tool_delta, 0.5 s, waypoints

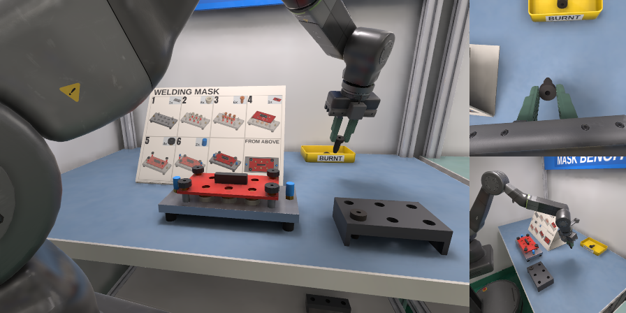R 283 135 643, -3 93 38, 100 4 -2, 25. Base. Camera 265, 0 28 96, 100 2 0

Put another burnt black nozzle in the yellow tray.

R661507590502538488475 B500500500
